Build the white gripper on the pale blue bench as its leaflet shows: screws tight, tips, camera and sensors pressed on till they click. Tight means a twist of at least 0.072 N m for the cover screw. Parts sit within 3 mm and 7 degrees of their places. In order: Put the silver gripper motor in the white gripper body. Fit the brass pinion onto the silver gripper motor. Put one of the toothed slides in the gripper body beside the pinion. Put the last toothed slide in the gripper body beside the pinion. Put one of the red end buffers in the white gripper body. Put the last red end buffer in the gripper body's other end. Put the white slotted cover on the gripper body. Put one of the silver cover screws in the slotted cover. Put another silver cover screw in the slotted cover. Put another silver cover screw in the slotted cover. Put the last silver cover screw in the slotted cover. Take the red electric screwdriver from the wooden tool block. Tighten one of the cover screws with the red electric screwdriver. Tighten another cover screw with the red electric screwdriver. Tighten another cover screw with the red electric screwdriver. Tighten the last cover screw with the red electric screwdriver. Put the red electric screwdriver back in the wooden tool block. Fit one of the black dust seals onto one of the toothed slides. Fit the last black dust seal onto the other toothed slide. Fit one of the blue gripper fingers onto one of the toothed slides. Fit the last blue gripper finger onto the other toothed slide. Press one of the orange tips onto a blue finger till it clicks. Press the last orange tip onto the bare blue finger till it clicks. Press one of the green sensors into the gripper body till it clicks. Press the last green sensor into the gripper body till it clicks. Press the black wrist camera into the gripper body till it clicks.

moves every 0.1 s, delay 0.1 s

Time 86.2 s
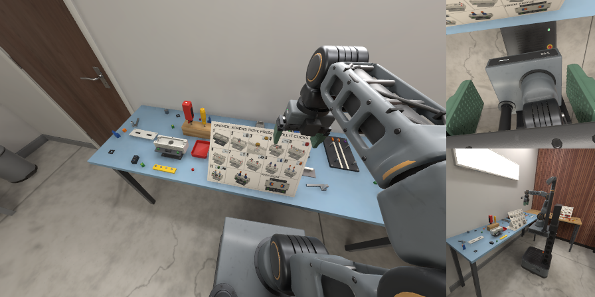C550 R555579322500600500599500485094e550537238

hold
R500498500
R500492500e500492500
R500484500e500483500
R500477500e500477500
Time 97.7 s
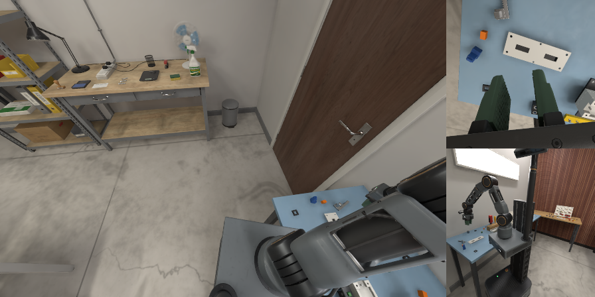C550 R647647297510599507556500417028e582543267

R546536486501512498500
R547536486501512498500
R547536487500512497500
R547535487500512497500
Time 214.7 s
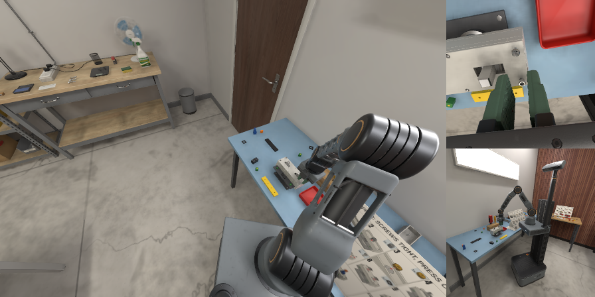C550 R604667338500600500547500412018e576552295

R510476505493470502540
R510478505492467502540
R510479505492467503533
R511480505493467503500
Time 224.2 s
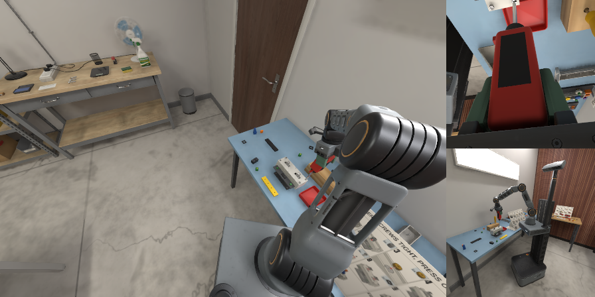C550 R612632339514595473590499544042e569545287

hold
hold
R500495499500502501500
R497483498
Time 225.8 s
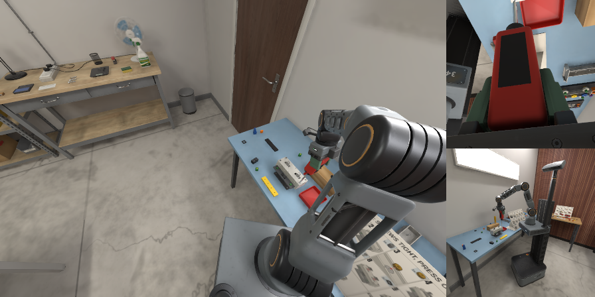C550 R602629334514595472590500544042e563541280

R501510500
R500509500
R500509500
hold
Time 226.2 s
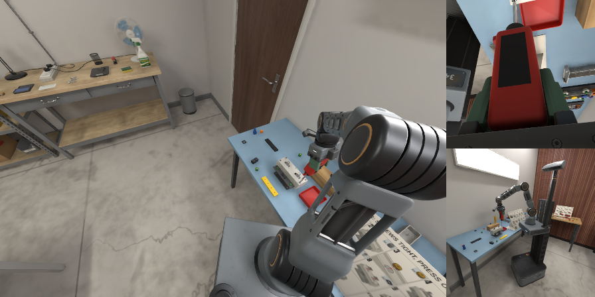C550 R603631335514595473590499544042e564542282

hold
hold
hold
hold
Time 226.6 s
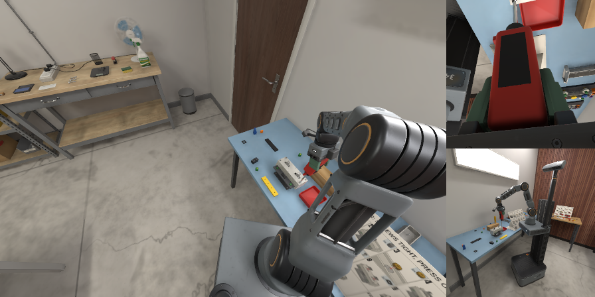C550 R603631335514595472590500544042e564542282

R500509500
hold
R500509500
hold
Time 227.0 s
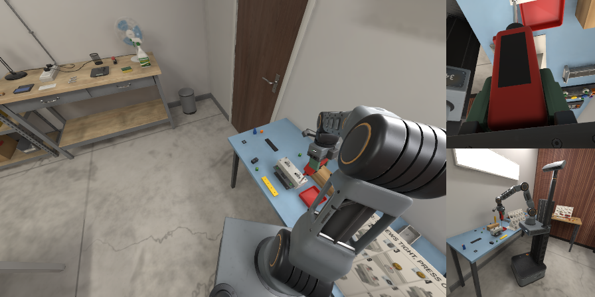C550 R603631335514595472590500544042e564542282

hold
R500509500
R500510500
hold
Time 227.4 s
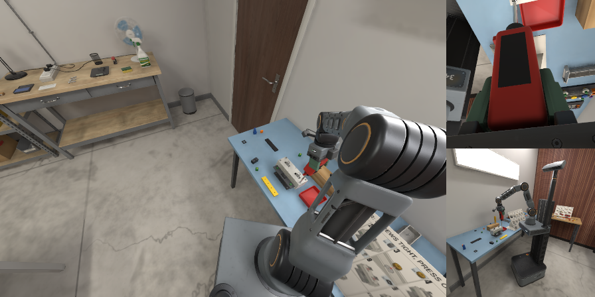C550 R603631335514595472590500544042e564542282

hold
R500510500
hold
hold
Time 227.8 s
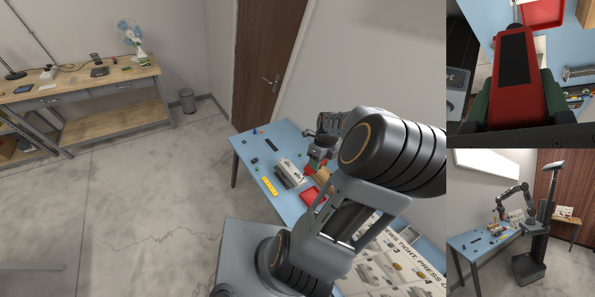C550 R603631335514595472590500544042e564542283

R500510500
hold
hold
hold
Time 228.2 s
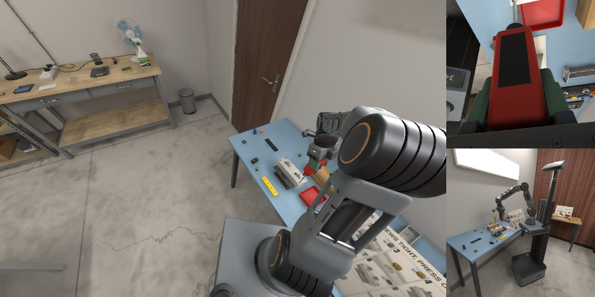C550 R603631335514595472590500544042e564542283

hold
hold
hold
hold
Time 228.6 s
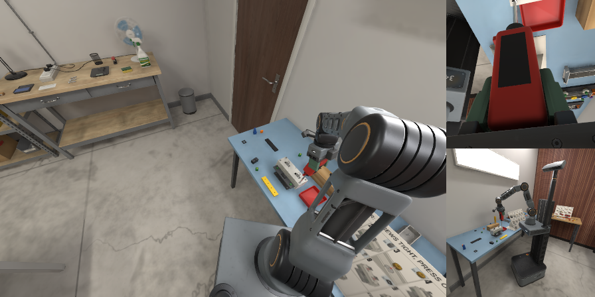C550 R603632335514595472590500544042e564542283

hold
hold
R499508499
hold
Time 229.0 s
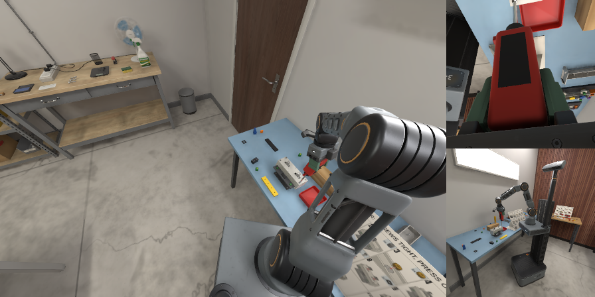C550 R603632335514595472589500546042e564542283

hold
R499501499
R500490499
R496479506
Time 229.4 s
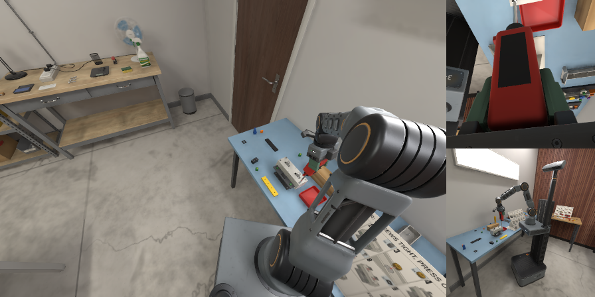C550 R602632335515595472589499546042e564542282

R491468516
R484464531
R478480541
R478500548
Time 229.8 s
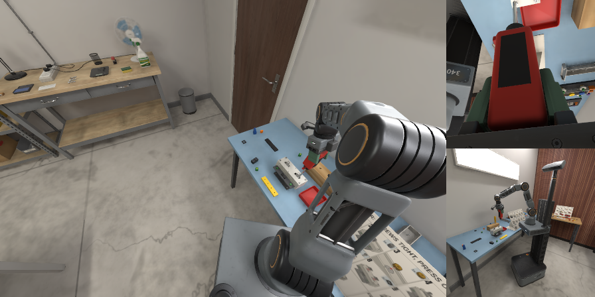C550 R599623341514595473590499544042e563542283

R478503549
R477501546
R478501545
R484508534
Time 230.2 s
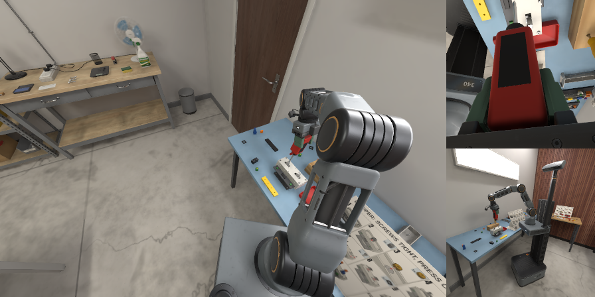C550 R590623360514595472590500544042e562549296

R492517516
R499516503
R501508499
R500501500
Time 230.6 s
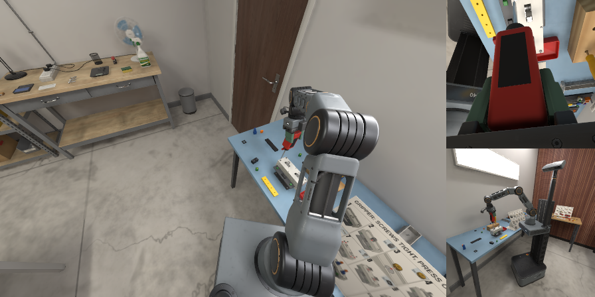C550 R586628369514595472590500544042e561554304

hold
hold
R501502500
R501506499
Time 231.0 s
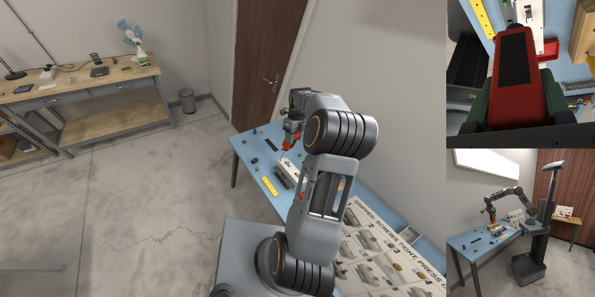C550 R586629369514595472590500544042e562554304

R501509499
R501510499
R500509499
hold
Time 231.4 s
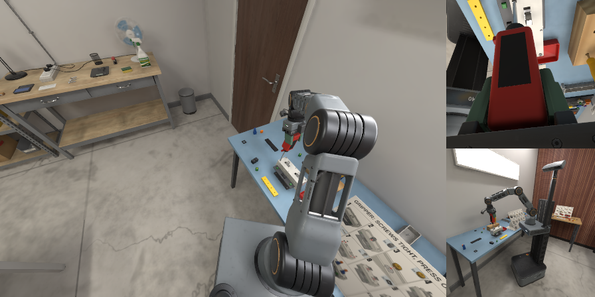C550 R586631369514595473590499544042e562555305

hold
hold
hold
R501509500
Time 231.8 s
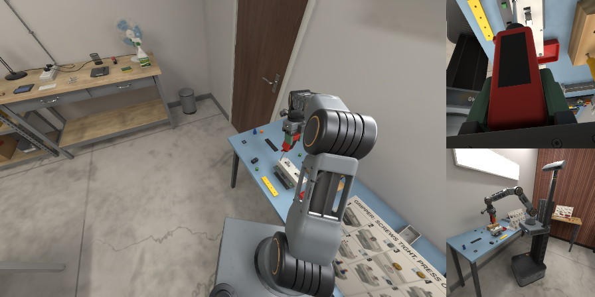C550 R586631369514595473590499544042e562555305

hold
R500509500
hold
R500509500
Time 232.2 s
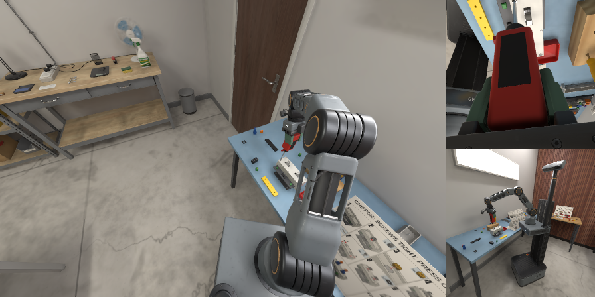C550 R586631369514595473590499544042e562555305

R500510499
hold
hold
R500510500
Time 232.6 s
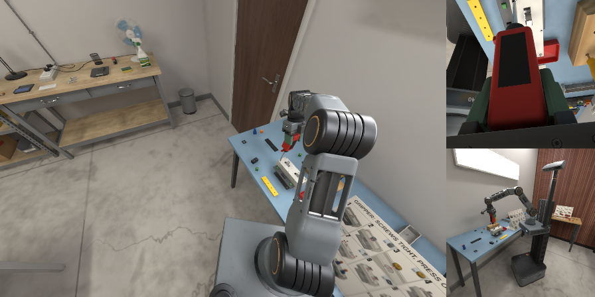C550 R586631369514595473590499544042e562555305

hold
hold
R500510500
hold
